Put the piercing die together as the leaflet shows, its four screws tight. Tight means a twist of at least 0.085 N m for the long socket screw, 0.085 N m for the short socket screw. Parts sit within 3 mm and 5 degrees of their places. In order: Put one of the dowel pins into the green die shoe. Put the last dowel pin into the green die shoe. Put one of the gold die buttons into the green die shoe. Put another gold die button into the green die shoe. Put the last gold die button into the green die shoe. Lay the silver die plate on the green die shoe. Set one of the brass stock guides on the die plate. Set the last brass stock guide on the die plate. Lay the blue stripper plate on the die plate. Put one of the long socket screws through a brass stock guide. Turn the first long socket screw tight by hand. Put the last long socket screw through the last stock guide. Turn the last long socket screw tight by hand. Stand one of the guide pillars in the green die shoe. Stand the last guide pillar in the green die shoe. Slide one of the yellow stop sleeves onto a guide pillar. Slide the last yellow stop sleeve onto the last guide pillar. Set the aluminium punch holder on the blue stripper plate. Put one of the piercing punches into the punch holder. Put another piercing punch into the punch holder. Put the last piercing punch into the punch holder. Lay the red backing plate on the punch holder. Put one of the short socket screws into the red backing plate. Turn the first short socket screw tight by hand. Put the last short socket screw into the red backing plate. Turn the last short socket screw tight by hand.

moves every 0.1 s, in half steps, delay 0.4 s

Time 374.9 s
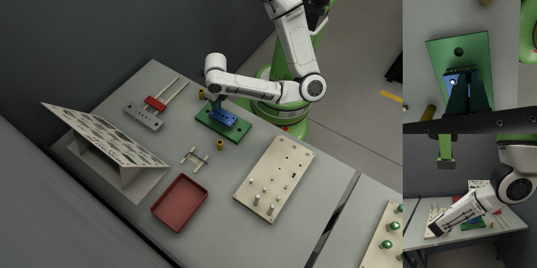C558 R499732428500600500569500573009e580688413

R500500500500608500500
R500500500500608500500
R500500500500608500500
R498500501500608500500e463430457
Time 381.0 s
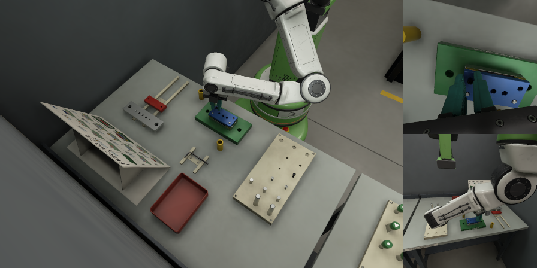C558 R499733429500600500600500492016e579683407

R500498500500434500500
R501500502500474500500
R498500501500494500500
R500500500
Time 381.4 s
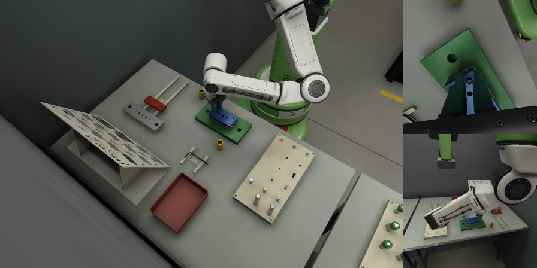C558 R499733429500600500575500566016e579685409

hold
hold
hold
hold
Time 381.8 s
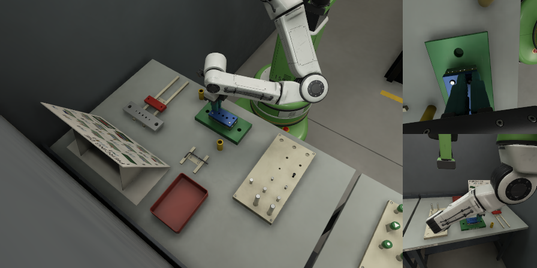C558 R499733429500600500560500580010e579687411

R501500502500546500500
R501500502500590500500e492442444
R501500502500608500500
R501500502500610500500
R501500502500610500500e475428443
R500500500500608500500
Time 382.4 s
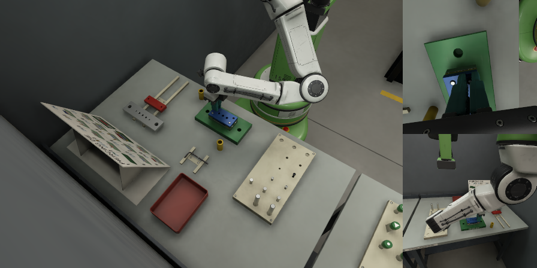C558 R499733429500600500576500565009e579681406

R500500500500608500500
R499500498500608500500
R497500499498608501500e460432461
R497500499498608501500
